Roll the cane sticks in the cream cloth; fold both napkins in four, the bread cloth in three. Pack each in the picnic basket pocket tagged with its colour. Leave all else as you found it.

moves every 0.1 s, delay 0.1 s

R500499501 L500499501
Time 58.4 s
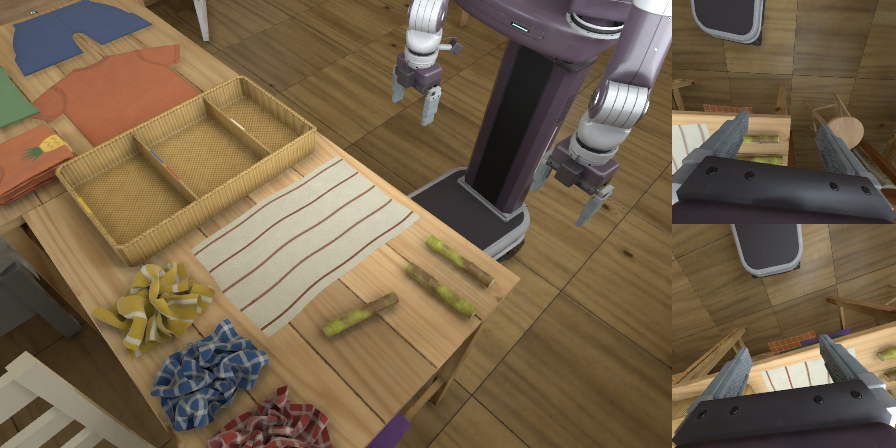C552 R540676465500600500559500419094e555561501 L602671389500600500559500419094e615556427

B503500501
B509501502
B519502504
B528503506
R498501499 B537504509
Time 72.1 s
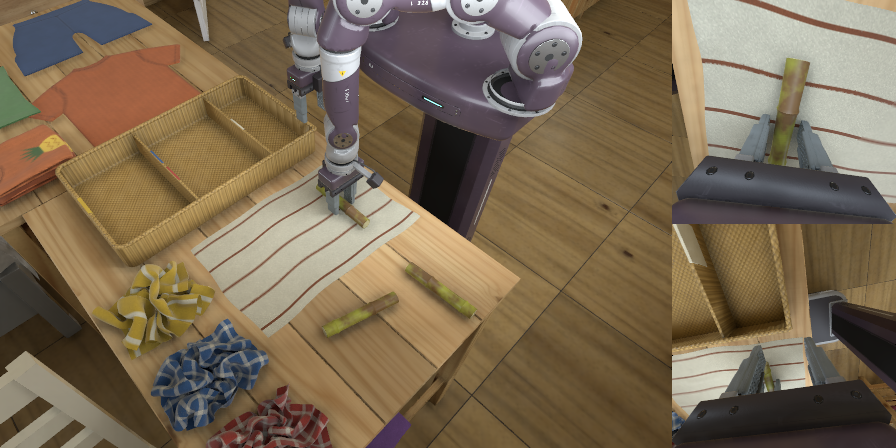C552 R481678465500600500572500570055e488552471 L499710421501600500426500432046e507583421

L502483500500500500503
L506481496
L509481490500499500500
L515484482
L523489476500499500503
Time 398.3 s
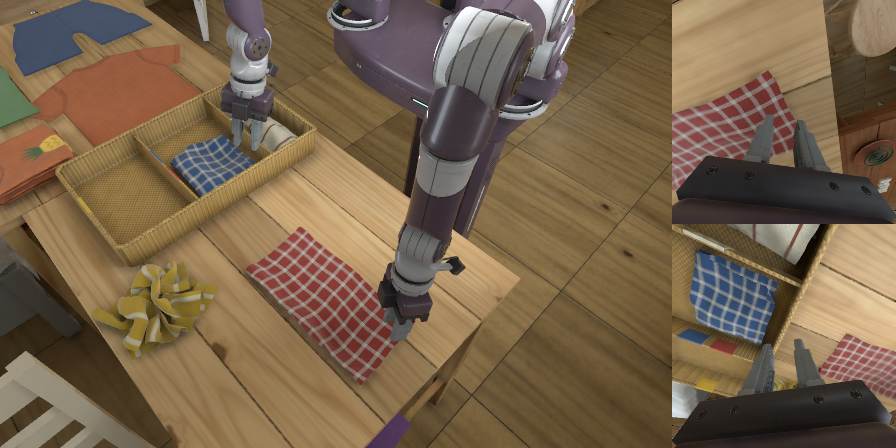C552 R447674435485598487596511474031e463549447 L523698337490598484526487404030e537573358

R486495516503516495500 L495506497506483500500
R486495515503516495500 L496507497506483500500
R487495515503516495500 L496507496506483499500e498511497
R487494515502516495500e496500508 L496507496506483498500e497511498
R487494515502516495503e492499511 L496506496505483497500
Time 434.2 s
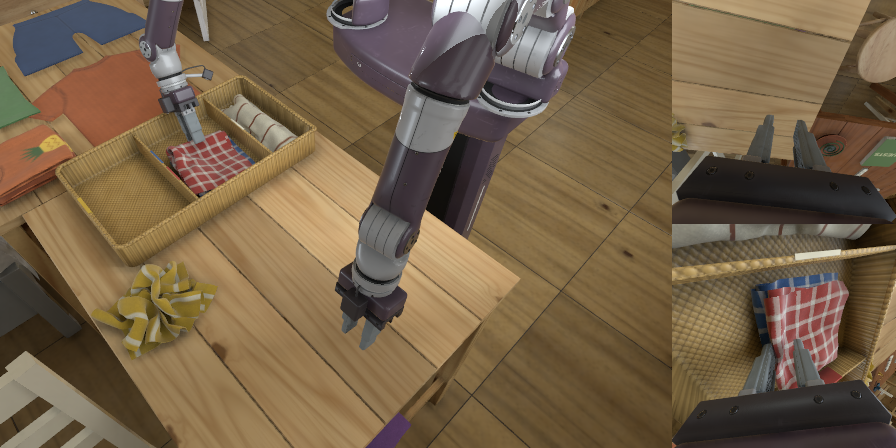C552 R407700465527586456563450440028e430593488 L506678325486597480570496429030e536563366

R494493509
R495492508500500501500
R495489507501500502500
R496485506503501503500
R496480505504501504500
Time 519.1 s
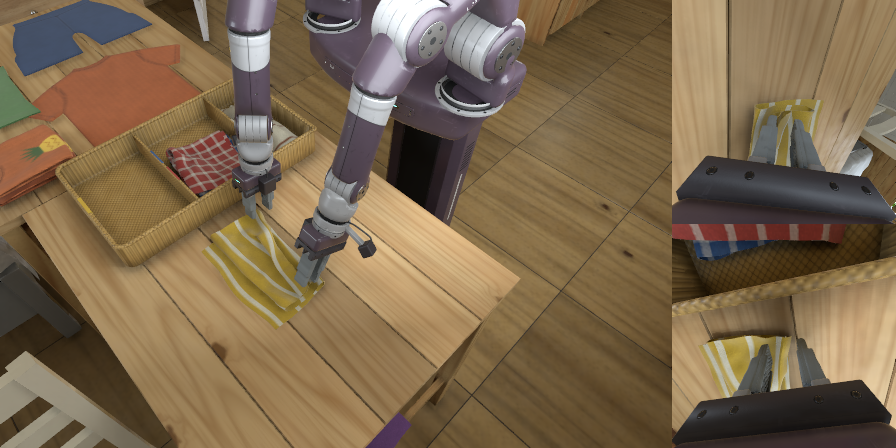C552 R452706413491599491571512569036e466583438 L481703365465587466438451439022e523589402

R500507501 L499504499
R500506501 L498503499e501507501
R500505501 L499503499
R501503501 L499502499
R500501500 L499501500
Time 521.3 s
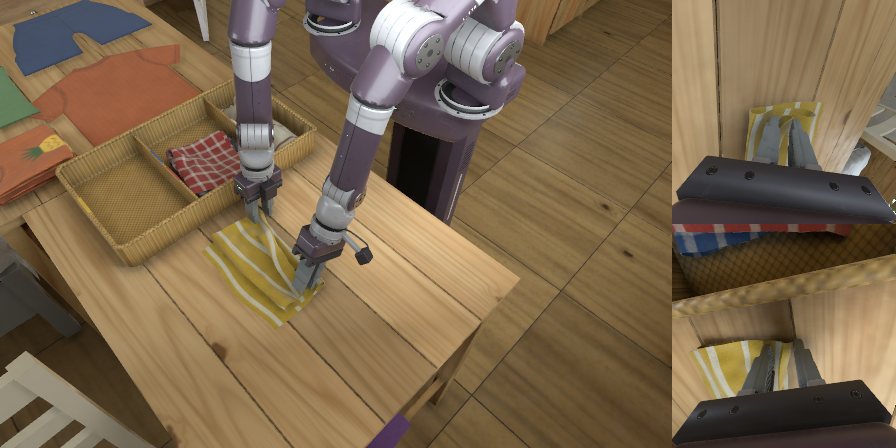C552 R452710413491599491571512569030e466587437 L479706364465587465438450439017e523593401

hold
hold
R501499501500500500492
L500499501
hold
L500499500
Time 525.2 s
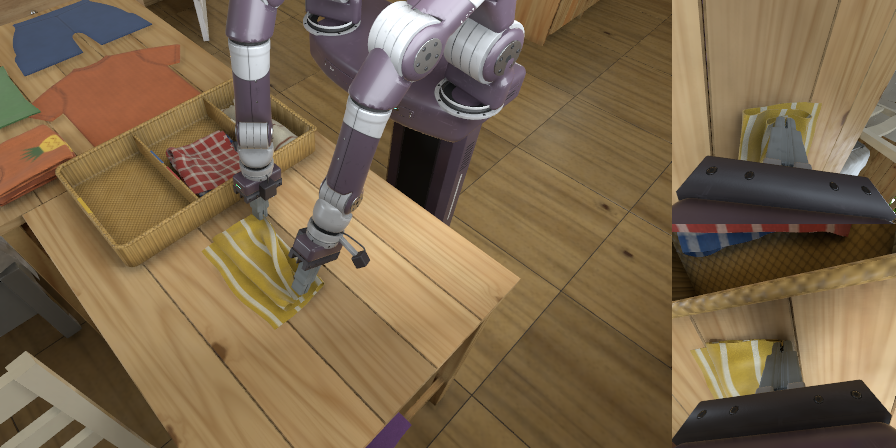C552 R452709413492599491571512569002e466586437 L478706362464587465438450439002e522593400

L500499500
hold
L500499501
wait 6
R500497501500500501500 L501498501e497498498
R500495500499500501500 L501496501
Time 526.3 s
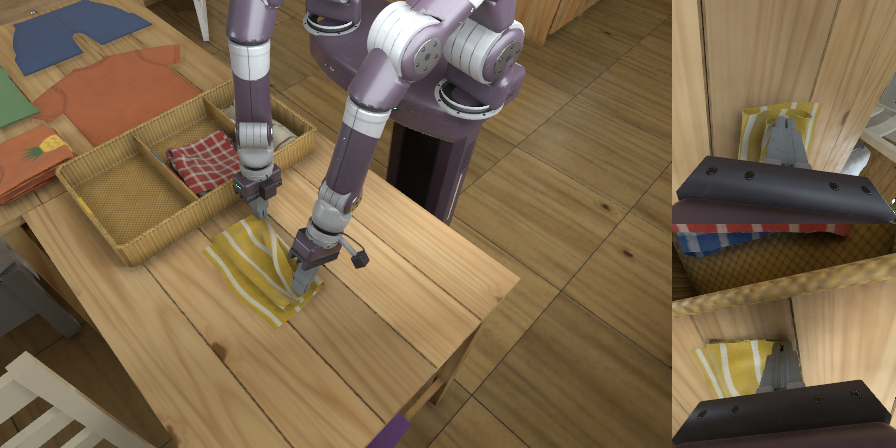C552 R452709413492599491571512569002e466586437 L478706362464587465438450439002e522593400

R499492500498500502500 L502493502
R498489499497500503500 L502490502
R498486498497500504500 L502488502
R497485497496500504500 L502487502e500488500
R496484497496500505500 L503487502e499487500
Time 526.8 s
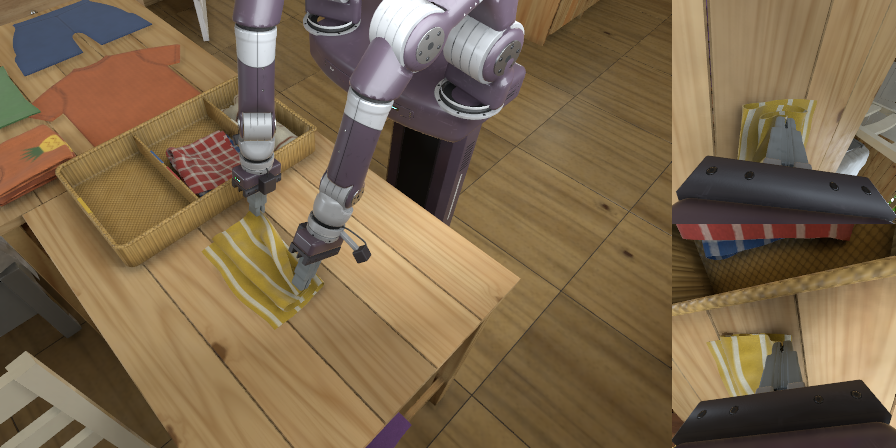C552 R451704411487598487570519568002e469584443 L478702363464587465438450439002e523590401

R495485496496500505500 L503487503
R495485495495500505500 L503486503
R494484495495500505500 L503486503
R494485495495500505500 L503487503
R494485495495500505500 L503486502
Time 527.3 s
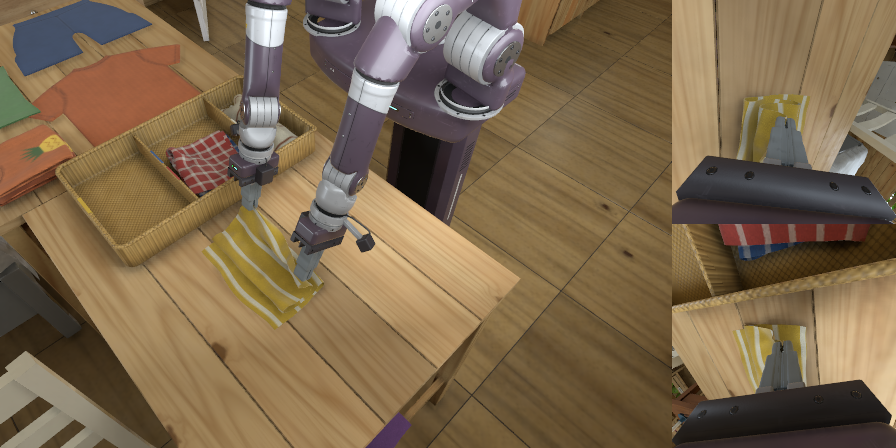C552 R448696409478595478568531566002e474581452 L480695364464587465438450439002e524583402

R494486495496500505500 L503487502
R495488496496500504500 L503490502
R497492498497500503500 L502493502
R498494499498500502500e502498503 L501495501
L501497501
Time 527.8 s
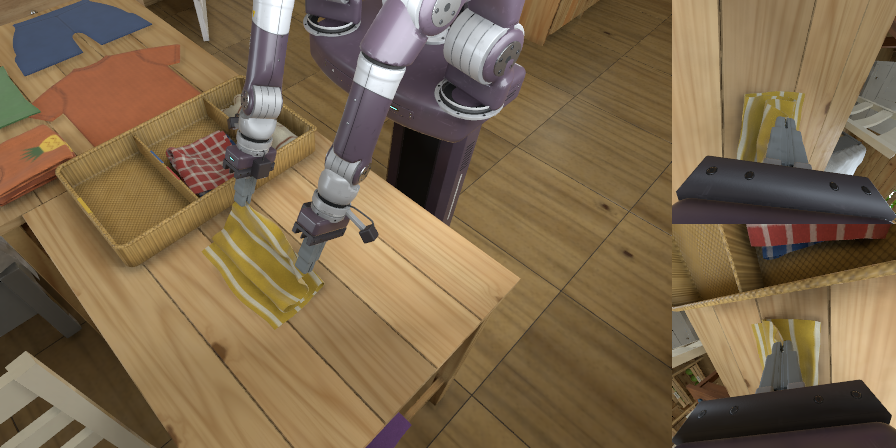C552 R445690406472592472566540564002e478581460 L481690365464587465438450439002e526578404

hold
hold
hold
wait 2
R500497500 L500497500
R499494499499500501500 L499494500
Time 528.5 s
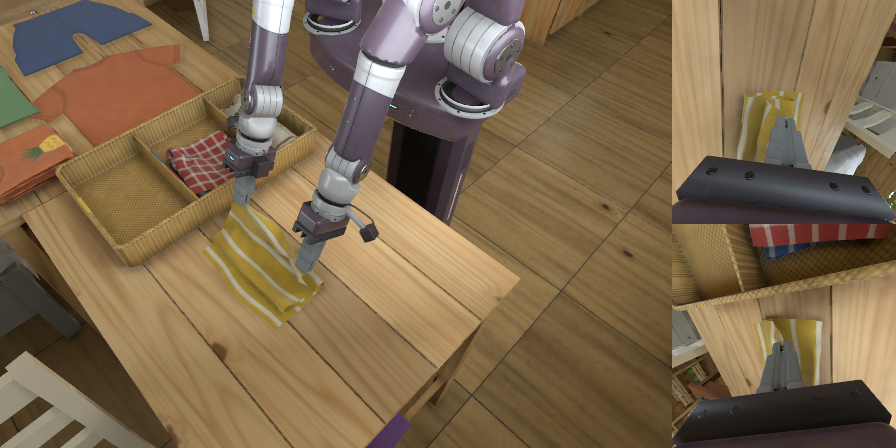C552 R445690406472591471565540564002e478580459 L481689365464587465438450439002e526577404

R499490499499500502500 L499491500499500501500
R499487499499500502500e502491502 L499488500e503497502
R498484499498500502500 L499484499499500501500
R496481498497500502500 L499481499
R495477497497501503500 L498477499499500501500
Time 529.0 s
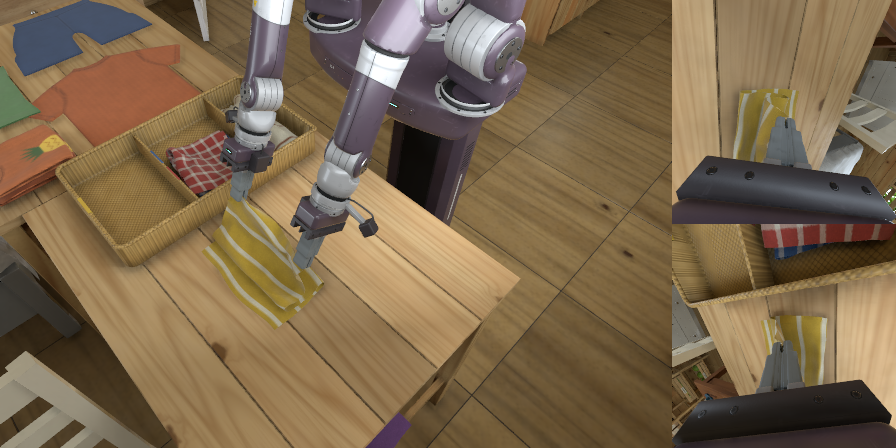C552 R444684405469590469564543563002e478577461 L480684364464586464439449440002e528574405

R495472496497501504500 L497473499498500501500
R495469495497500504500 L497471498498500502500
R495468495497500504500 L497469497498500502500
R495467496496500504500 L496468496498500502500
R494466496496500504500 L496467496498500502500
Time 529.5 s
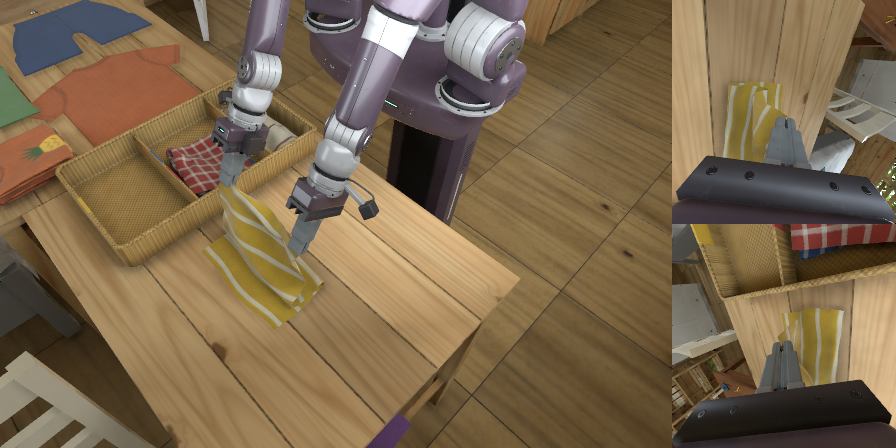C552 R441670403464586464562551560002e481569466 L479670363461584462440446441002e531563407

R493466495496500504500 L496467497498500502500
R494467495497500504500 L495468497498500502500
R494467496497500504500 L494467496497500503500
R495466496497500503500 L494466495497500503500
R495466495497500503500 L494466495497500503500
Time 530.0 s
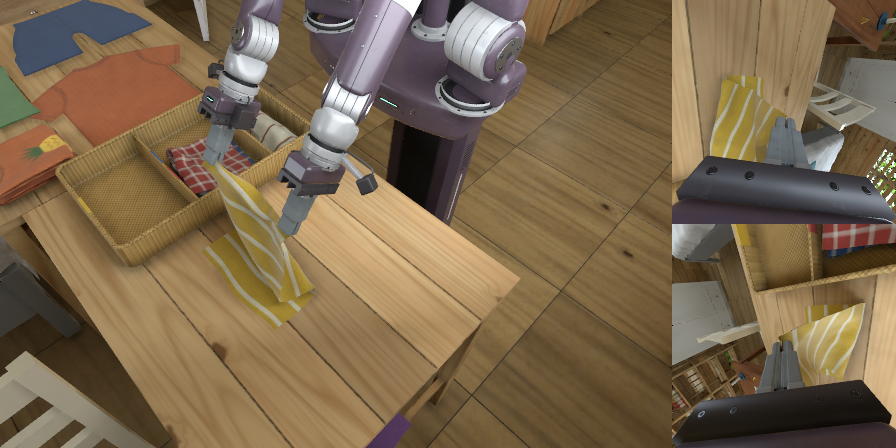C552 R438652400458581458558559556003e483560472 L476653361458581458442441444002e535551410

R494466495497500503500 L494467495497500503500
R493468495497500504500 L494468496497500504500
R492467496497500504500 L493468496497500504500
R492467495497500503500 L492467495496500503500
R492468495497501503500 L492468495496500503500
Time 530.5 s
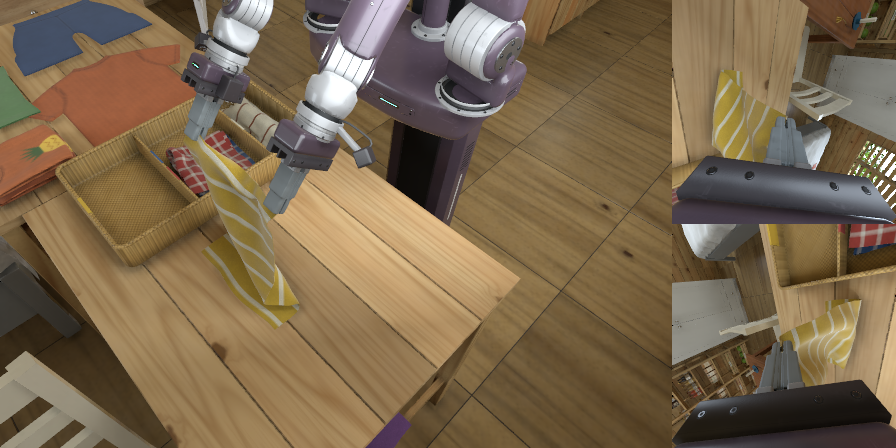C552 R434634397453575454554566553003e484551476 L473635358453575454446434447002e538542413

R491469494497501504500 L491469494497500503500
R491470494496500504500 L490470494497500504500
R490470494496500503500 L489471494497500504500
R490471494497500503500 L489470494497500503500
R489472494497500503500 L488471494497500503500
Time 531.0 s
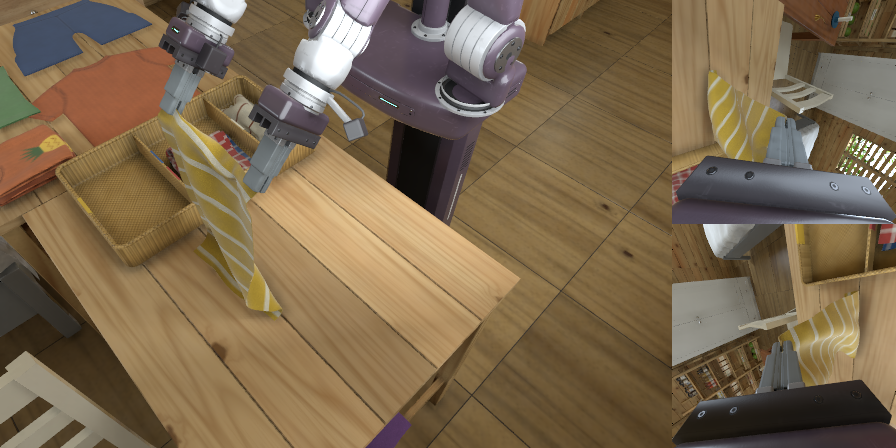C552 R429618394449570450550572548003e485546478 L468620354449570450450429451002e540534414

R488473493497500504500e494474492 L487471494496500504500e501498502
R488473494497500504500 L486471494496500504500e504500504
R489475493497500503500 L487473494497500503500e503501503
R488475494497500503500 L488474495497500503500
R488475495497500503500 L488474495497500503500
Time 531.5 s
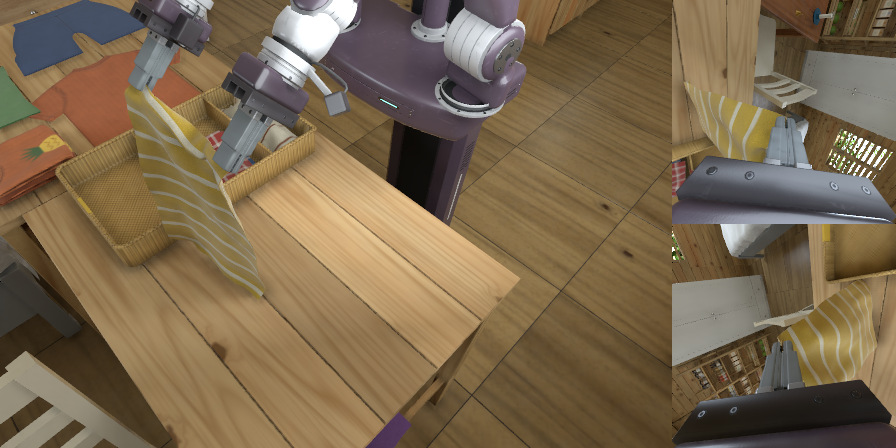C552 R423605390446565446546576545003e483537476 L461606350445564446454423455002e541533416

R487477496497500503500 L488476495497500503500
R487479495497500503500 L488478494497500503500
R487481495497500503500 L488480494498500503500
R487481496498500503500 L487481495498500503500
R487482496498500502500 L487482496498501503500
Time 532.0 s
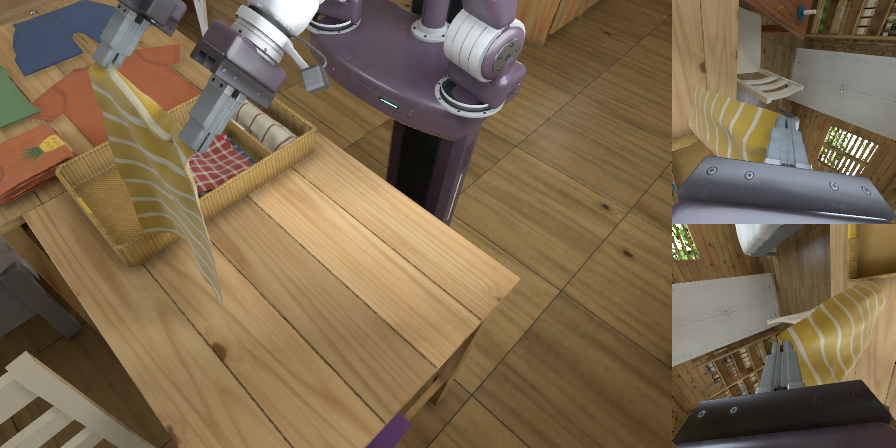C552 R416594386443559443543581541003e482536476 L454595347443559443458419459002e540533416

R487484496498500502500 L487484496498501502500
R487485497498500502500 L488485496498500502500
R488486497498500502500 L489486496498500502500
R490488498498500502500 L491488497498500502500
R492490499 L492489498
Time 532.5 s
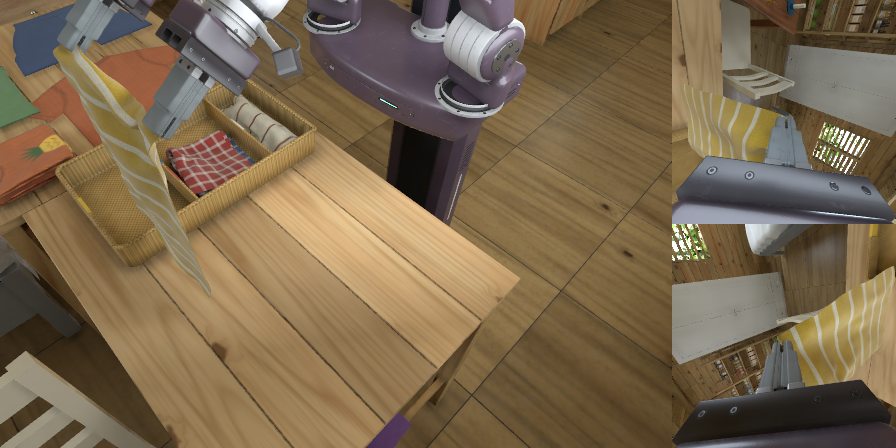C552 R409586384441556441540583539003e479536474 L447587345440555442460417461002e537534414

R494491499499501501500 L494491498499500501500
R496493499499501501500 L496493499499500501500
R497494499499500501500 L497494499
R498496500 L498495500499500501500
hold
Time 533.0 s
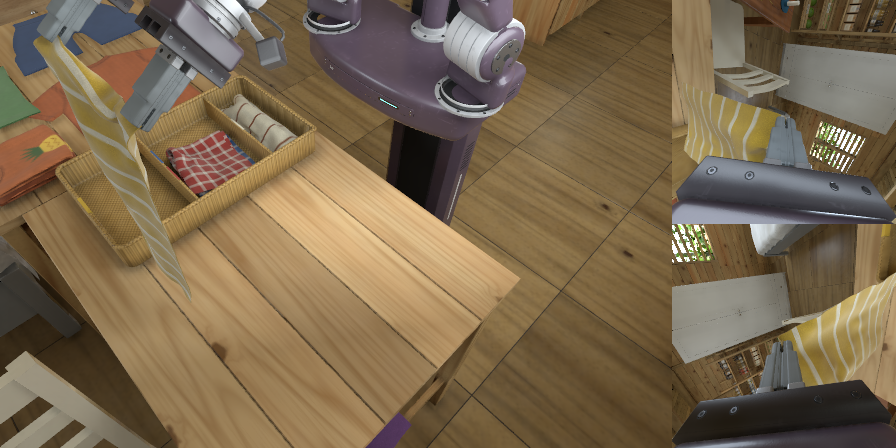C552 R405582383440554441539584537003e478536473 L443583343440554441462416463002e535535413

hold
hold
hold
hold
R501498501
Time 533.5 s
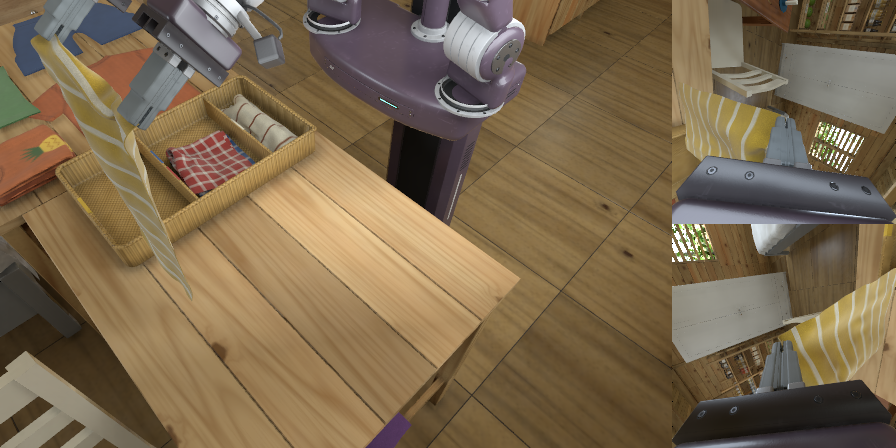C552 R405582383440553441539585537003e478536473 L443583343439553441462415463002e535535413

hold
hold
hold
hold
hold
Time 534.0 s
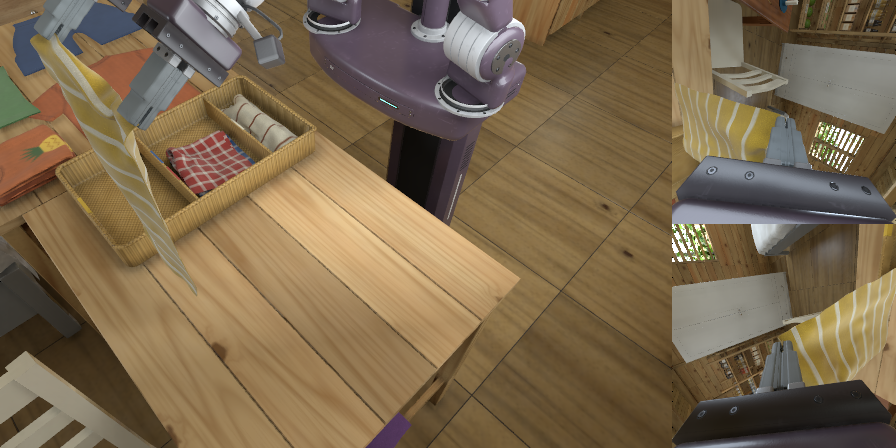C552 R405582383440553441539585537003e478536473 L443583343439553441462415463002e535535413

hold
hold
hold
hold
hold
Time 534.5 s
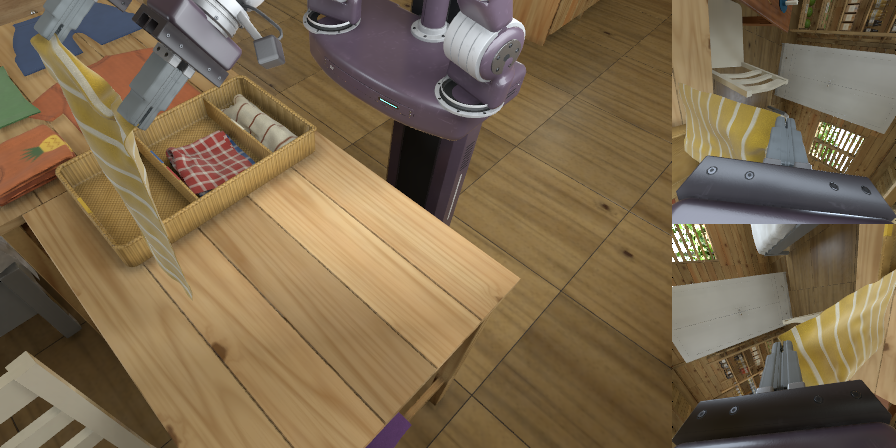C552 R405582383440553441539584537003e478536473 L443583343439553441462415463002e535535413

hold
hold
hold
hold
hold
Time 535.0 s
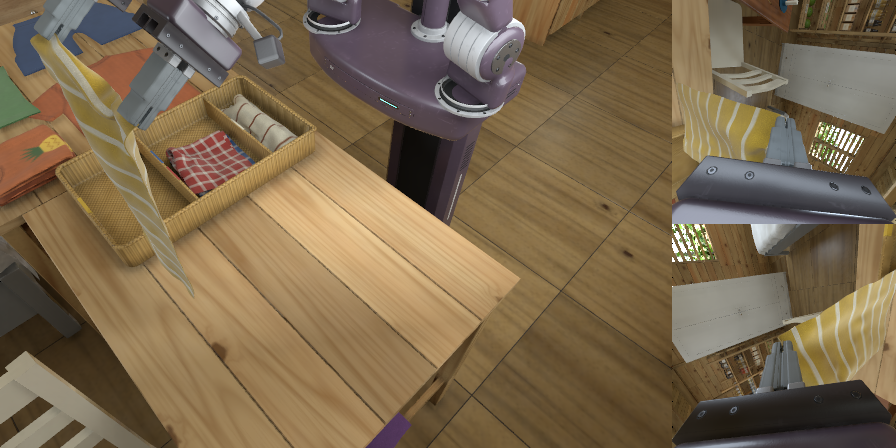C552 R405582383440553441539584537003e478536473 L443583343439553441462415463002e535535413

hold
hold
R501500501
R501501500
R500502499 L500498500
R499502499 L499498499
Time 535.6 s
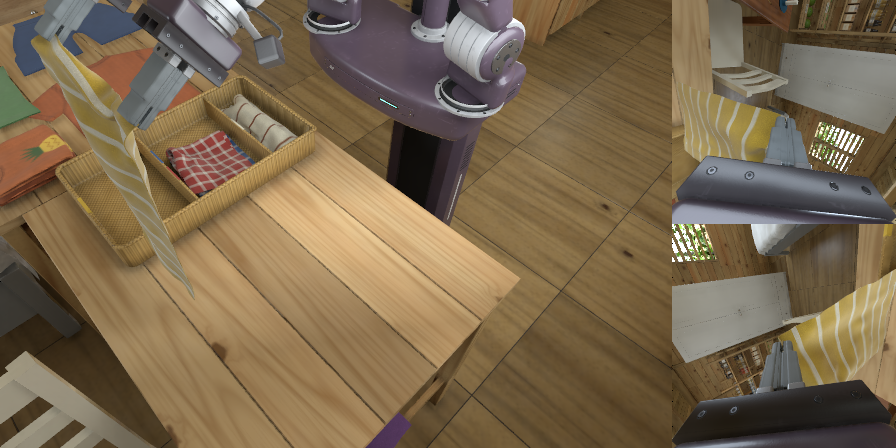C552 R405582383440553441539585537003e478536473 L443583343439553441462415463002e535535413

R499503499 L499498499
R499504499 L498498499
R499505499 L498497499
R498505499 L498498499
R498505498 L499498498
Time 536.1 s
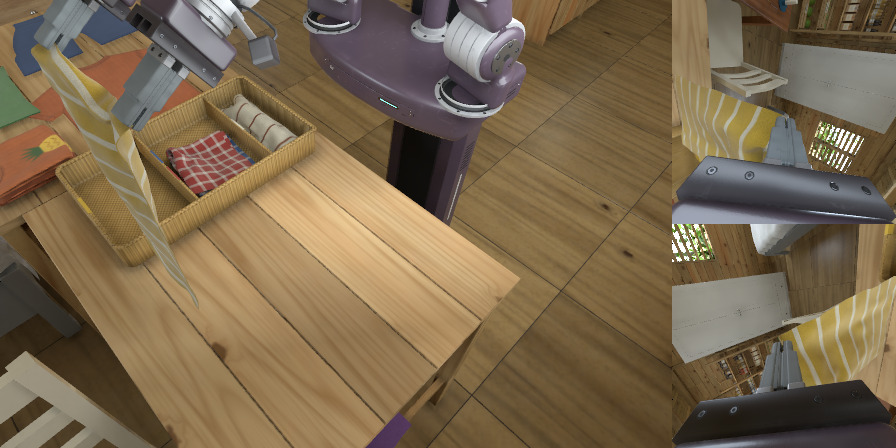C552 R404585381440554441539584537003e477537471 L442582342439553441462415463002e534535413

R499505498 L499498498
R499504499 L499498499
R499503499 L499498500
hold
R500501500 L500498500
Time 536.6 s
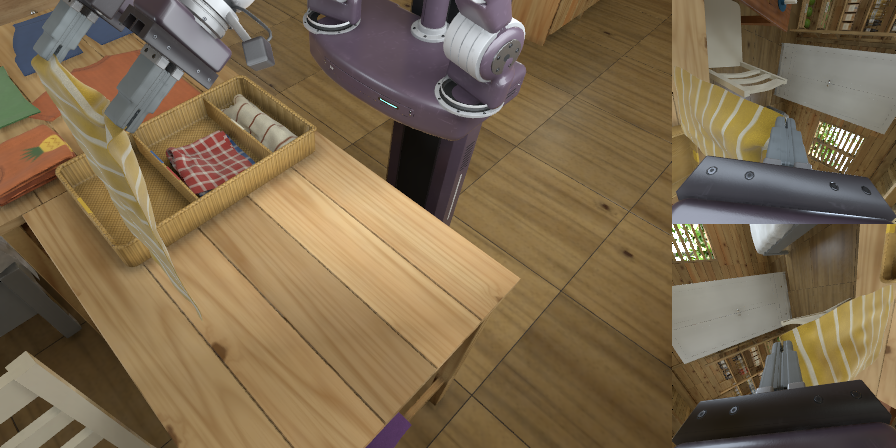C552 R403587380440553441539584537003e475538470 L440582341439553441462415463002e533536412

hold
hold
L501499501
hold
hold
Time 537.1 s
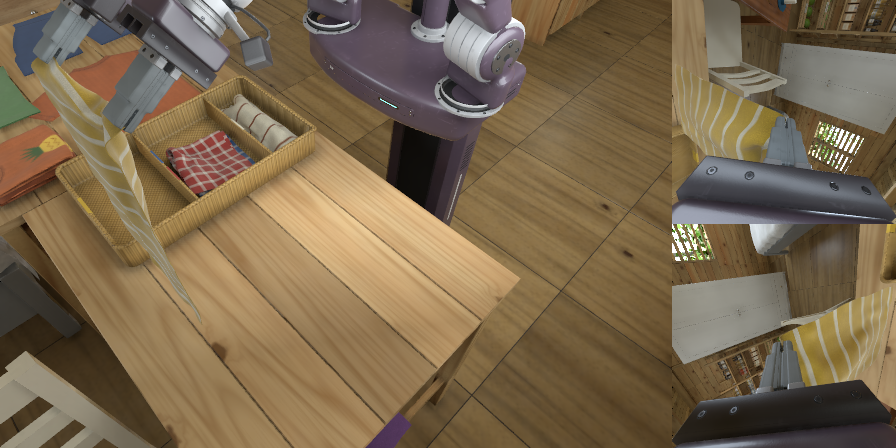C552 R402588380440553441539584537003e475538469 L440582341439553441462415463002e533536412

hold
B500493500
B500480500
B500467501
B500462501
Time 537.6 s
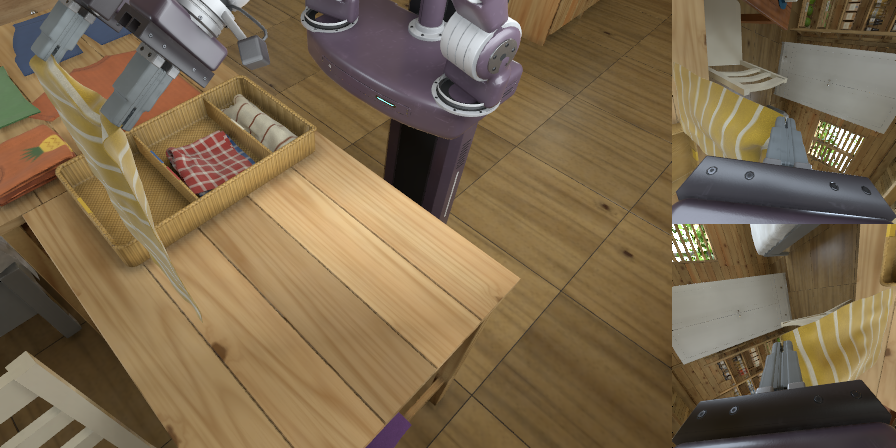C552 R400588382440553441538584538003e473538472 L438582343439553441462415463002e530536414

B500467500
B500481500
hold
B500500500
B500500500
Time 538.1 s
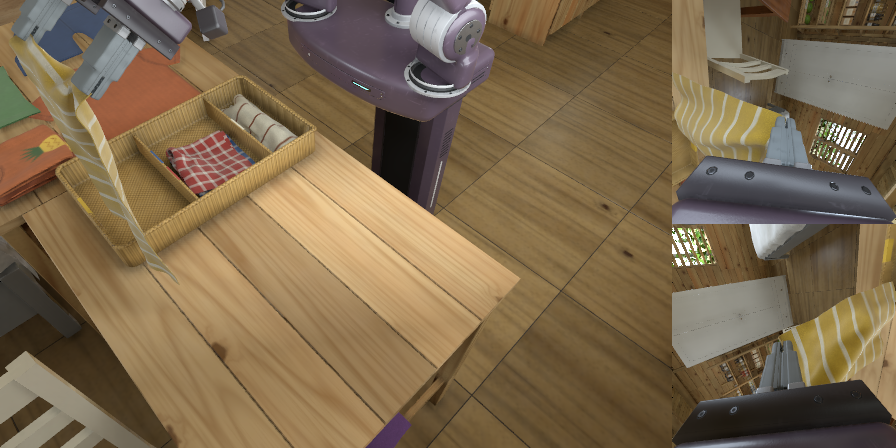C552 R390588392440553440539585537003e463538481 L428581353440553440462415463002e521536424

B500498500
R495500507499500500500 B500496500
B500494500
R500499502 B500494500
B500494500
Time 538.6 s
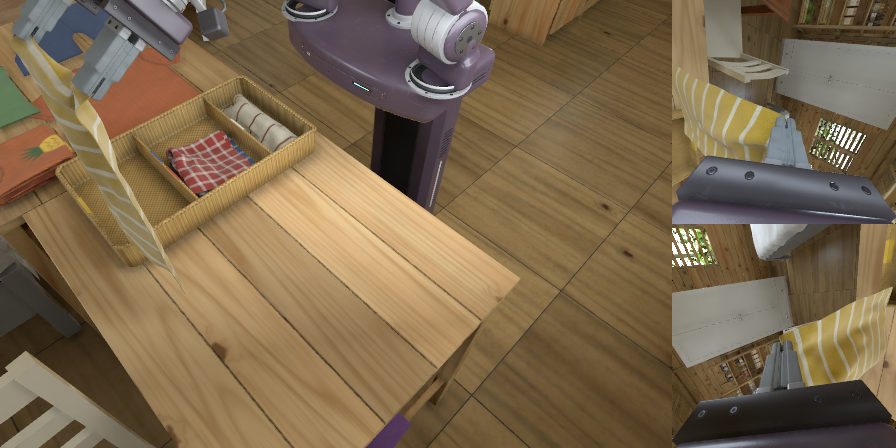C552 R389588393440553440538585537003e462538482 L427581354440553440462415463002e520536425

B500493500
B500492500
B500491500
B500490500
B500490500
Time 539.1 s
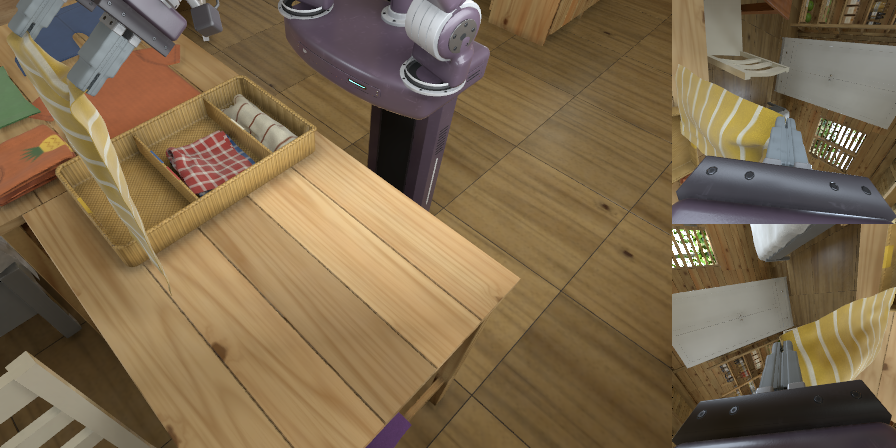C552 R387588396440553440538585537003e460538485 L425582357439553441462415463002e517536428

B500490500
B500490500
B500489500
B500489500
B500489501
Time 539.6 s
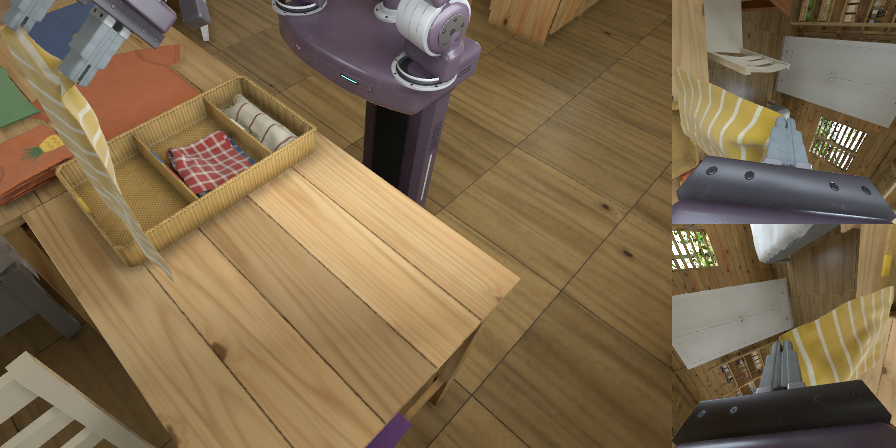C552 R383588400440553440538585537003e456538489 L421582361439553441462415463002e514536431

B500489501
B500489500
B500490500
B500490500
B500490500
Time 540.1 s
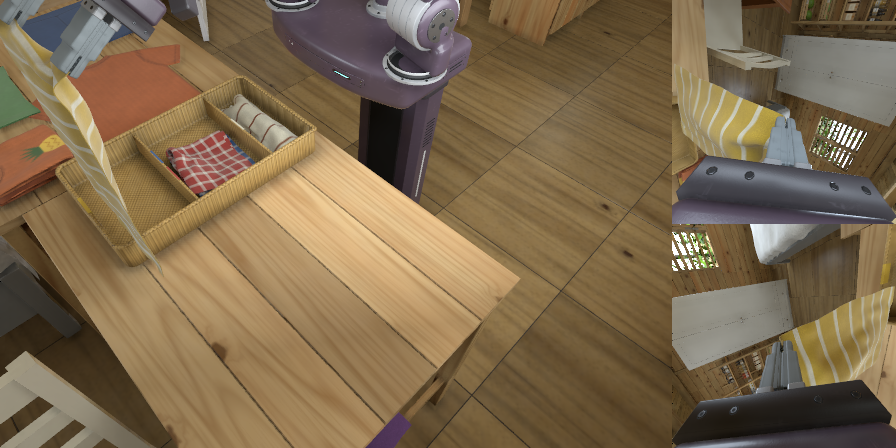C552 R379588404440553440538585537003e452538493 L417582365440553440462415463002e510536436

B500490500
B500491500
B500491500
B500492500
B500492500
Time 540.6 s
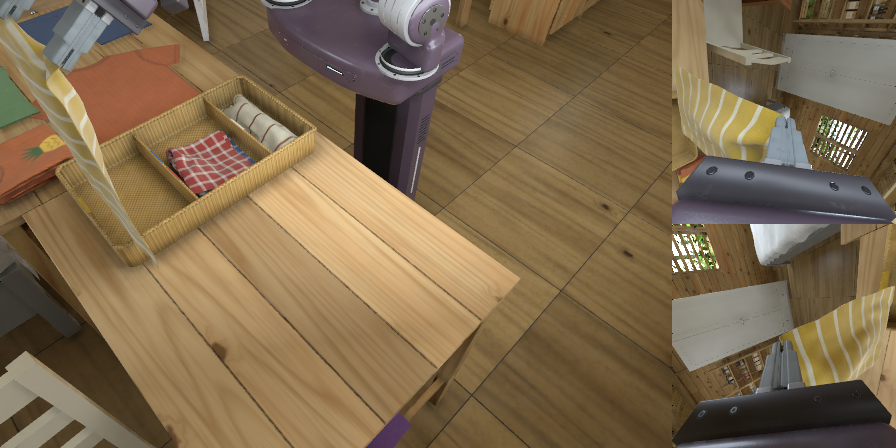C552 R375588407440553440538585537003e448538497 L413582368440553440462415463002e506536439

B500493500
B500494500
B500495500
B500496500
B500497500
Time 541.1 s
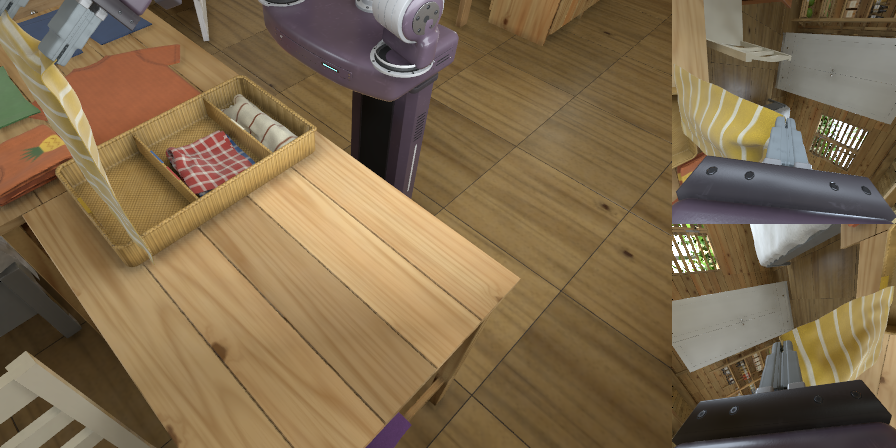C552 R373588410440553440538585537003e446538499 L411582371440553440462415463002e504536442

B500498500
hold
hold
hold
hold
hold
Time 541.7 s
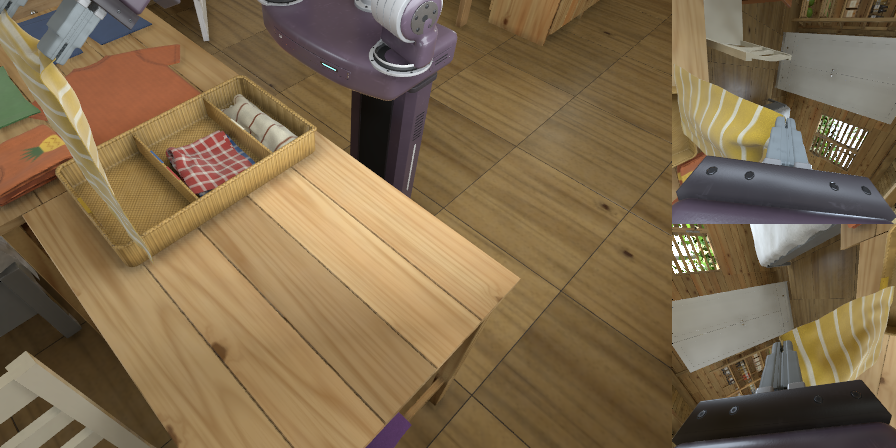C552 R373588410440553440538585537003e445538500 L411582371440553440462415463002e503536442

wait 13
R500499502 L500499502
R499499503 L499499503
R497499505 L497499505
R495499506 L495499507
R494499508500501501500 L494499508
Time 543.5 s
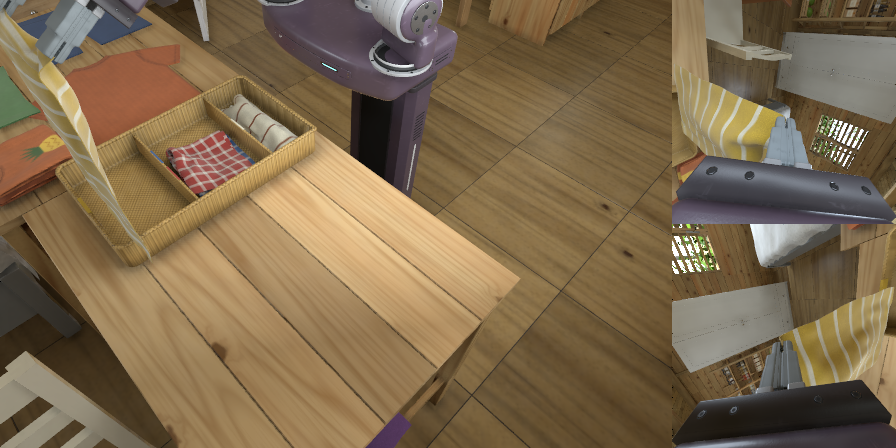C552 R371588411440553440538585537003e445538500 L409582372440553440462415463002e502536443

R492499509 L493499509
R491499511501501501500 L491499512
R490499513 L489499513
R488499514 L488499514
R486498515501501501500 L488499515
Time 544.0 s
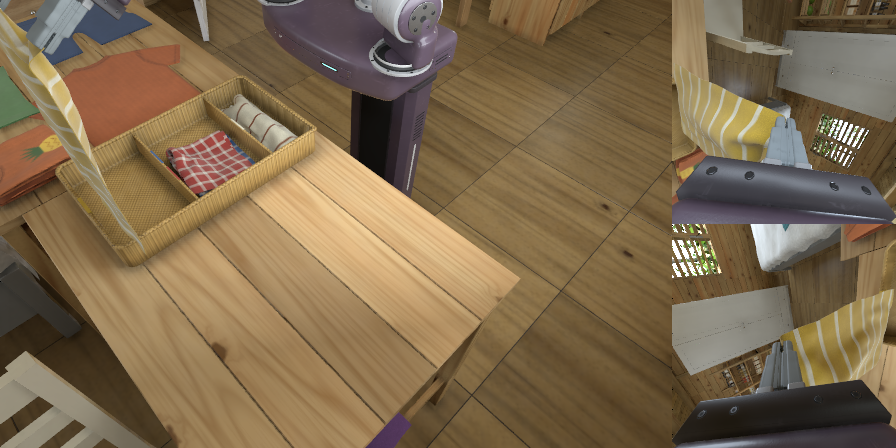C552 R366588416439553441538585537003e444538502 L404582378440553440462415463002e500537444

R486498515 L487500516
R487498515501501501500 L487499515
R487499515 L487499515
R486499515501501501500 L487499515
R487500515 L488500514
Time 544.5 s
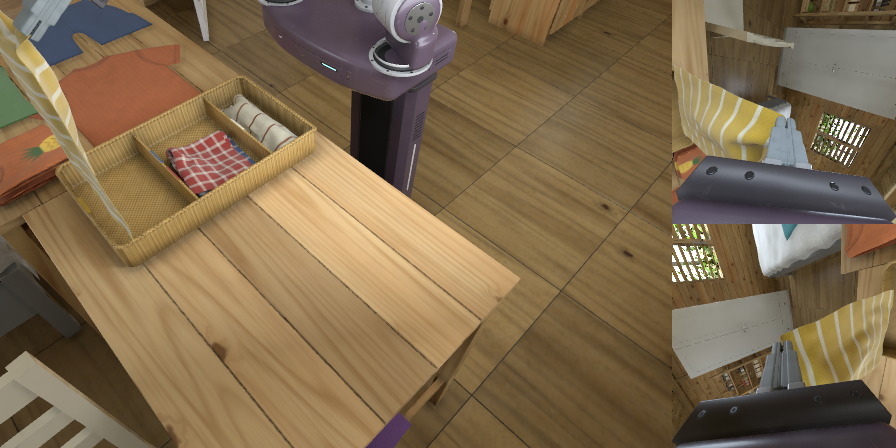C552 R358588424437553443537585538003e441537504 L396582385440553440462415463002e495538445

R488500514 L489501513
R490500512501501501500 L491502512
R491503510 L492503511501500500500
R493504508 L493505508
R494506506501500500500 L494507506501501499500
